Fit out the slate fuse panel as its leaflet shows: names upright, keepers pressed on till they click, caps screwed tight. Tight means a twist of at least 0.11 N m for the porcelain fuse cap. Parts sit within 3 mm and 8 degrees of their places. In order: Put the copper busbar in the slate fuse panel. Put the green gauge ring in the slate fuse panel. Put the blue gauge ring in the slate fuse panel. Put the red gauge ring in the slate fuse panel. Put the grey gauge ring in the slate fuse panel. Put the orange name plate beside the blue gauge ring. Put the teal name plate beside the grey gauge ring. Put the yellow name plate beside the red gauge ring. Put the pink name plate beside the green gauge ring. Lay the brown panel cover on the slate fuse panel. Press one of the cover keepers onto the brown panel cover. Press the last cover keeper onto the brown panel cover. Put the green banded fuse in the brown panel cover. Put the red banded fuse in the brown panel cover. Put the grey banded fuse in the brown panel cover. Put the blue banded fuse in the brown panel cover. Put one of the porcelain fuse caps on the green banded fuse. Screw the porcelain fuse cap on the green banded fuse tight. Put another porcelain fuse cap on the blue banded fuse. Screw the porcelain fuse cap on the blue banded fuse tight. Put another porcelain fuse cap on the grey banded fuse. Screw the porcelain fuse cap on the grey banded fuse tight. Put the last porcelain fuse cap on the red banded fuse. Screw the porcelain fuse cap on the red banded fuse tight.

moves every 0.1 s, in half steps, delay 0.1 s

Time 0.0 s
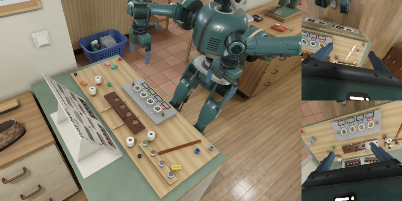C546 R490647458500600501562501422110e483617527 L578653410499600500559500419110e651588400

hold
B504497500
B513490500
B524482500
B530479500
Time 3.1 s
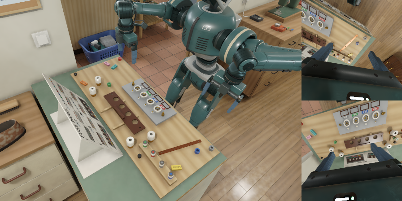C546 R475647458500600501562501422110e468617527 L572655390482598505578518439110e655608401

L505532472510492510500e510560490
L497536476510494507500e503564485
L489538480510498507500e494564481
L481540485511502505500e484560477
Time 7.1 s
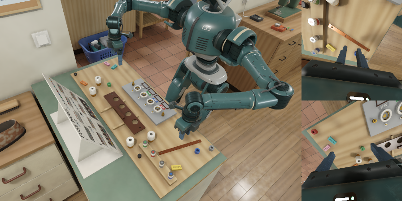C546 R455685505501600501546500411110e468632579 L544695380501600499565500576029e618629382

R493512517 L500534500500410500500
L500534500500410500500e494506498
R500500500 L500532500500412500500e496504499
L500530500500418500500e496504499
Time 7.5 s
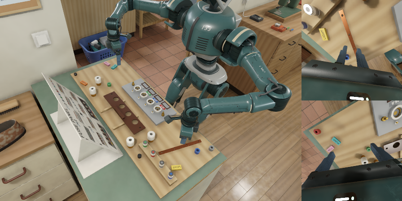C546 R453687508501600501546500411110e469632580 L543702380501600500506500600029e617631382

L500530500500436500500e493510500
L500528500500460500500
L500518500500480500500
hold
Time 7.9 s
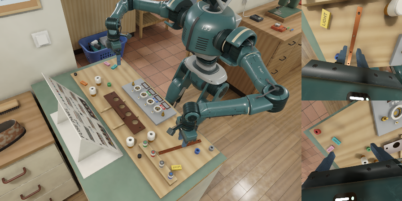C546 R453687508501600501546500411110e469632581 L543708380501600501467500594029e616633382

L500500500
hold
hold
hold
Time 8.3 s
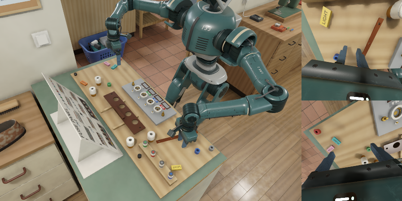C546 R453687508501600501546500411110e469632581 L543708380501600501465500594029e616633382

R496508485500500500460 L496500519
R490518469500500500460 L492500543500502500500
R482530449500500500460 L487500566500504500500
R476538435500500500460e480506433 L485500575500504500500
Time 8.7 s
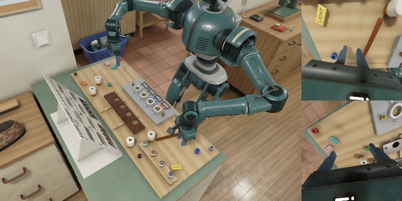C546 R452690504501600501546500411092e467634575 L542708386501600501466500594029e615633382

R476542425500500500460e481508422 L488500564
R476542425501500503460e487518423 L494502542500502500500
R480542433e491518431 L498500521
R483538447e495514443
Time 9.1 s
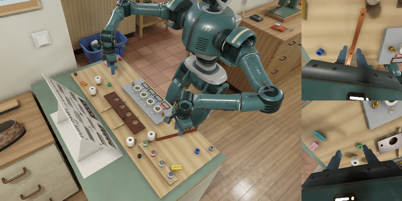C546 R447699489501600501546501411056e464636559 L540708397501600500468500595029e612633381

R486532464e498516460
R493522478 L498498499
R497514491
hold
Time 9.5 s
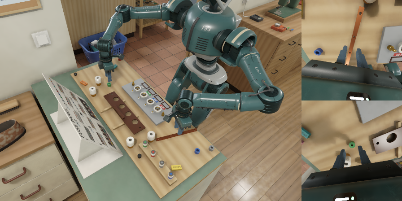C546 R445705482500600501546501411039e463639553 L540708397501600500468500595029e612634381

hold
hold
L502514501
L502526501
L502536501
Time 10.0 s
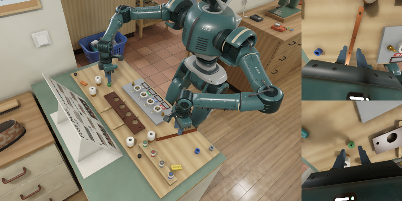C546 R445705482500600501546501411039e463639553 L540710398501600500468500595029e611635381

L498536499
L498528499
L500520500
hold
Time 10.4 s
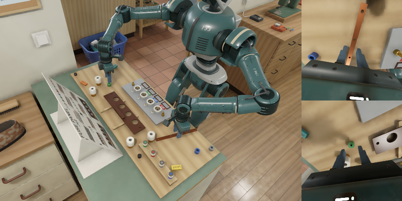C546 R445705482500600501546501411039e463639553 L540717398501600500468500595029e610637382

hold
L500500500
hold
L500500500500500500471
hold
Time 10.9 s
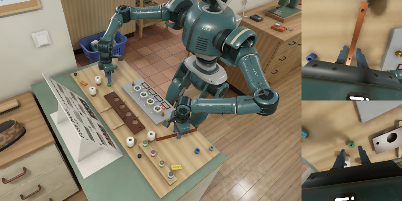C546 R445705482500600501546501411039e463639553 L540717397501600500468500595027e610637382

hold
hold
L500498500
L501480506
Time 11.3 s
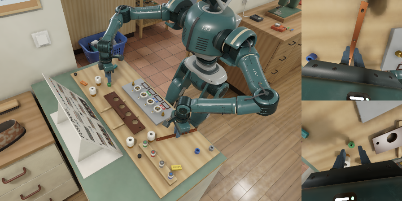C546 R445705482500600501546501411039e463639553 L540717397501600500468500595014e610637382

L502458516
L501436527500508500500e506474499
L497430539500518500500e497466498
L477442552500532500500e470472499
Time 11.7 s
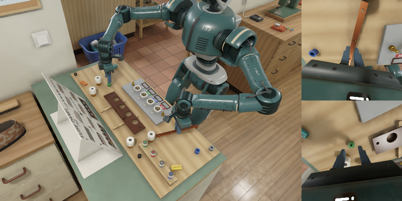C546 R445705482500600501546501411039e463638553 L540708401501600500472500596014e611632381

L456464562500544500500
L439482568500552500500
L432494572500556500500
L426498573500558500500
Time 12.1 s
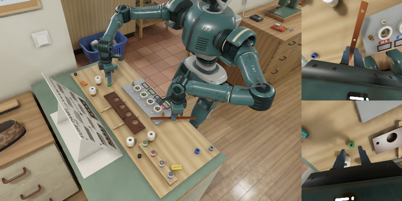C546 R445705482500600501546501411039e463639553 L531701415501600500504500600014e595631382

L424498572500558500500
L424498572500558500500
L423500574502558501500
L423502571502558501500
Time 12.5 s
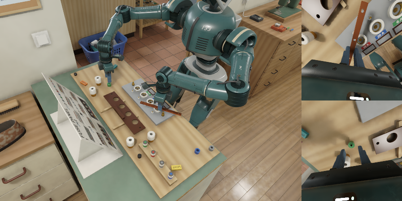C546 R445705482500600501546501411039e463639553 L516701430502600499544500590014e575632389

L424504569502558501500e412500551
L429512565499552502500
L438520559499542502500
L457526541500524500500
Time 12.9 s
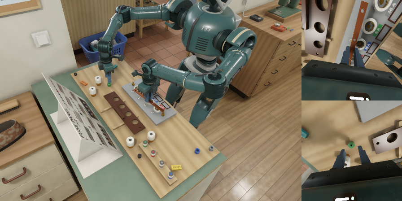C546 R445705482500600501546501411039e463639553 L501703443501600499575500566014e558633400

L477524520502510501500
L490520508
L496512502
hold
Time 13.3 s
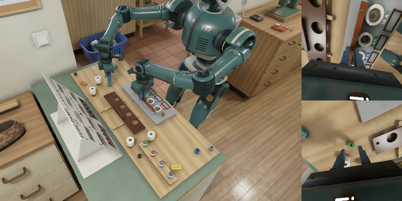C546 R445705482500600501546501411039e463639553 L497708448501600499580500560014e555636403

hold
hold
R501514503 L500508500
R502528504 L500518500
R502538504 L502520501
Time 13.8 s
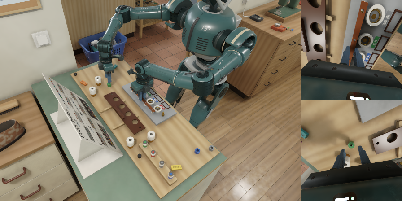C546 R445707482500600501546501411039e464640553 L497709448500600499580500560014e555637403

R500538500 L502514501
R500532500 L500508500
R500522500 L500506500
hold
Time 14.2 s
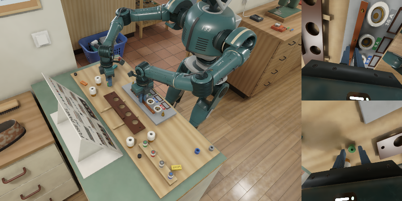C546 R445714482500600501546501411039e464643552 L497712448501600499580500560014e555638404

R500504500 L500502500
R500500500
hold
R500500500500500500470 L500502500500500500515
L500502500500500500511
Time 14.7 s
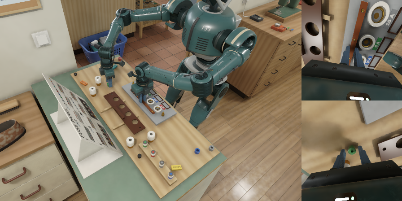C546 R445715482500600501546501411038e464643552 L497712448501600499580500560014e555638404

hold
hold
L500496500
L501480498
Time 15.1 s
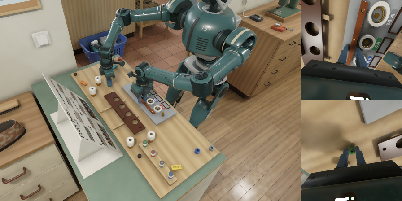C546 R445715482500600501546501411023e464643552 L497713448501600499580500560025e555639404

R500496500 L506462492
R504480498 L523454470500508500500
R513464495 L545458448500516500515
R541456482 L564472430500526500500
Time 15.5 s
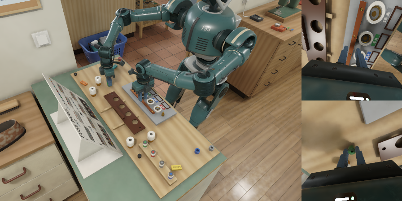C546 R445712482500600501546501411023e464642553 L500705444500600499582500557025e561634398

R572460469 L573486421500532500500
R592470461 L574496420500536500500
R601482458 L572500419500536500500
R604490457499500497500 L571500420499536497500
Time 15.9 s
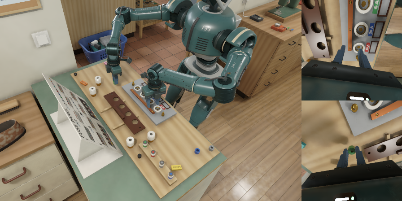C546 R461705476500600501546501411023e464640548 L515703427499600499593501536040e579632387

R601494458 L570500419499536497500e588488470
R601496458 L571500420501538498500
R597500457 L574500420500538500500
R589504461 L574498420498538499500
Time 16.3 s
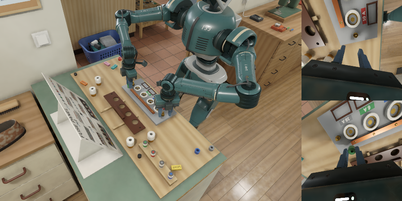C546 R482703467501600501546501411023e465641537 L530703410500600499599500511040e599630382

R575506469 L570496419498536499500
R551508479 L568498418500536500500
R532508485 L568498418500536500500
R516506491 L570500419500536500500
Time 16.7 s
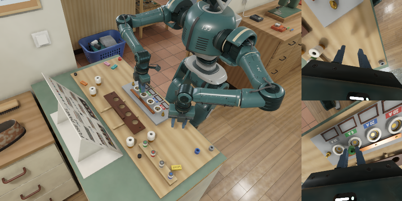C546 R495705461501600501546501411023e467643528 L545702393499600499599501484040e618630382

R508506496 L569502424498536499500
L567506430498528499500
L556508439498518499500
L540512455501510498500
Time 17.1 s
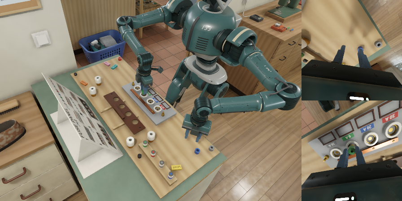C546 R497706460501600501546500411023e468643528 L559703377499600499593501463040e631631385

L526514472
L513512487
hold
L500500500
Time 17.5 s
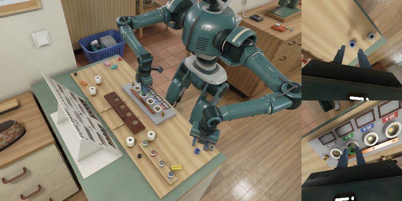C546 R497706460501600501546500411023e468643528 L563705372500600500592500460040e633632385

hold
R500502500 L500502500
R503510499 L502514501
R504518498 L502528504
R504522498 L501536503e495500497
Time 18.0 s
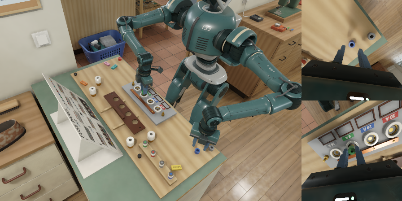C546 R497707460501600501546501411023e468644527 L564707372500600499592500460040e633632385

R501520498 L501538503
R500514500 L500530500
R500508500 L500522500
hold
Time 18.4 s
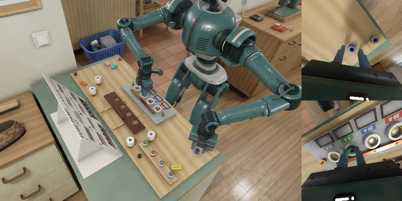C546 R497711460501600501546500411023e468646527 L564714372500600499592500460040e631633385

hold
hold
R500502500500500500514 L500500500499500502470
R500502500500500500511
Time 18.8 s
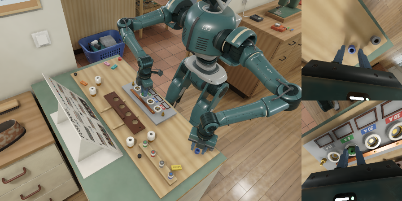C546 R497711460501600501546501411024e468646527 L564715372500600499592500460040e632633385

hold
R500502500
hold
hold
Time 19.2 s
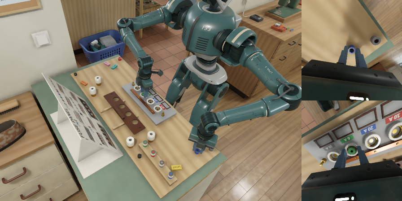C546 R497711460501600501546501411034e468646527 L564715372499600499592501460023e632633385

R500500500 L500496500
R498482503 L499478502
R494464513 L494456508
R478460543500502500500 L479436527
R463470576500506500506 L462428549
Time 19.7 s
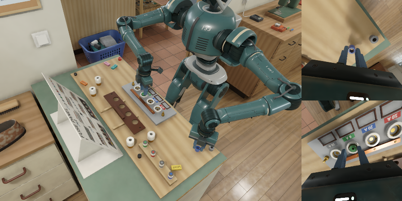C546 R496705463501600501545501411034e467643531 L562707374499600499592501460023e633631385

R451482597500508500500 L443446573
R446492604500510500500 L433468588501500498500e435488485
R448498605500510500500 L430486593e424488484
R449502603500510500500e505484617 L430494593e412490486
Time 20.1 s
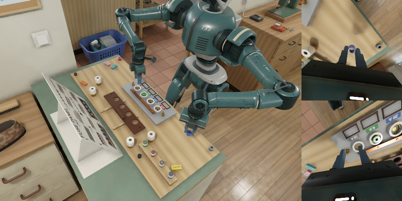C546 R485703484500600500539500408040e464640555 L549698391500600499592500461023e621629382

R449502603503510499500 L429500594
R448502605503510499500 L429500594
R448502605500510500500 L430500595
R447500607500510500500 L430500595
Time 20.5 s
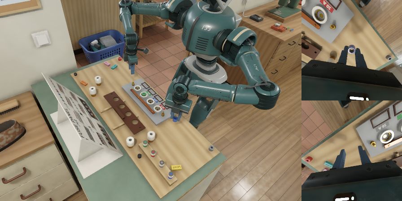C546 R475703506501600500533500405040e469637579 L535698411500600499592500461023e601629382

R447498607500510500500 L429502594e394498520
R447500607502510501500 L427502593e389498531
R448502605502512501500e557482583 L428504591e395504540
R448502605501512498500 L431506591e400510543
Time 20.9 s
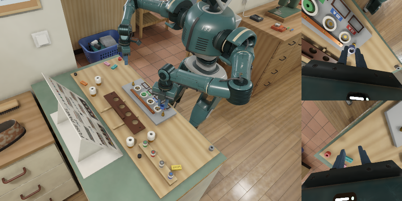C546 R464703528500600501525500403040e480635599 L520699430500600499592500461023e578629388

R450504599501508498500 L439516579e414512545
R456510586502506501500 L452526567
R466512564 L469526542
R479510539 L486522520
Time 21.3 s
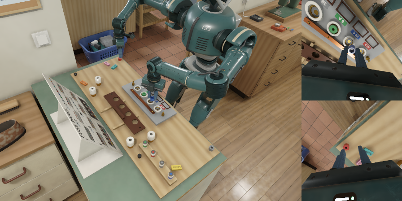C546 R455705546501600501521501402040e489632609 L510703444500600499592500461023e563632396

R490506518500500500500 L495516504
L499512502
hold
hold
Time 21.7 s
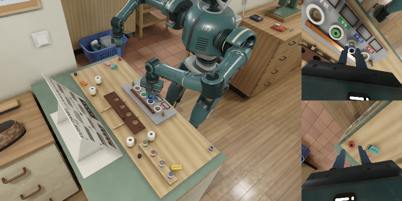C546 R454705548501600501521500402040e491632610 L509706445499600499592500461023e562633397

hold
R503514499 L501510498
R504528501 L501520498
R504538501 L500524500
R502536501 L499518502
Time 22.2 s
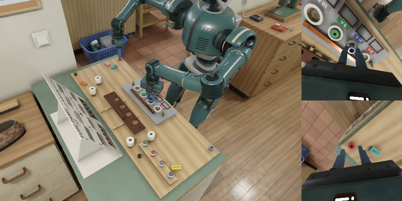C546 R454709548501600501521501402040e490632610 L509708445499600499592500461023e562635397

R502530501 L500512500
R500518500 L500508500
R500510500 L500504500
hold
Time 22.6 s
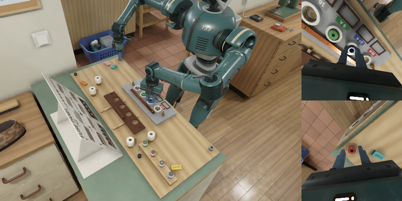C546 R454714548501600501521501402040e489633609 L509711445499600499592500461023e562636397

hold
hold
R500498500500500500469 L500502500500500500514
L500502500500500500511
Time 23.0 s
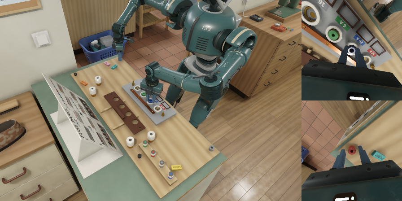C546 R455715548501600501521501402039e489633609 L509711445499600499592500461024e562636397

hold
hold
hold
hold
